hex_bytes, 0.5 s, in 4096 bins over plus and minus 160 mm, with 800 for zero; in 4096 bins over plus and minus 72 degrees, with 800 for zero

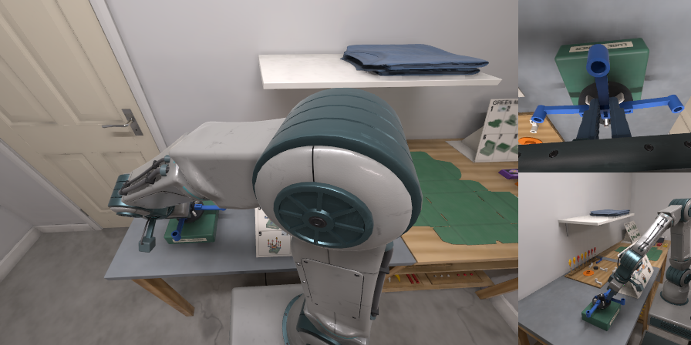R -233 473 312, -1 91 41, -100 1 -5, 12. Base. Camera 616, 0 69 72, 100 0 0

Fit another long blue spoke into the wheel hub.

8377FB873800800800F14800800800
